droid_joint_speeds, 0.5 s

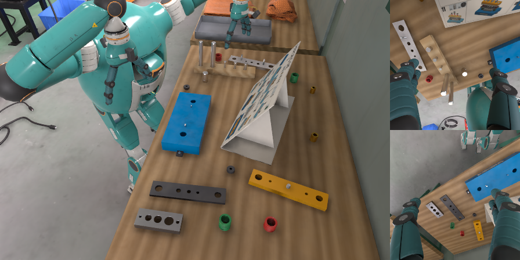R joints 113 86 -47 116 125 -115 -22, 354 -260 304, 0 0 -100, 0 100 0, 126, tips 0 -75 146, 12 74 147, -12 74 147. L joints 123 97 -74 121 -62 100 -36, 373 298 237, 1 0 -100, 0 -100 0, 126, tips 0 75 145, 12 -74 147, -12 -74 147. Torso joints 430. Base. Camera 919 -642 784, -45 54 -71, 78 63 -1

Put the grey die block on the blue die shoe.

[0.01, 0.02, 0.01, 0.02, 0.02, 0.00, 0.01, 0.00, 0.000, 0.000, 0.000, 0.000, 0.000, 0.000, 0.000, 0.000, 0.000, 0.01, 0.02, 0.01, 0.02, 0.01, 0.00, 0.01, 0.00, 0.000, 0.000, 0.000, 0.000, 0.000, 0.000, 0.000, 0.000, 0.000, 0.000, 0.147, 0.050, -0.271]
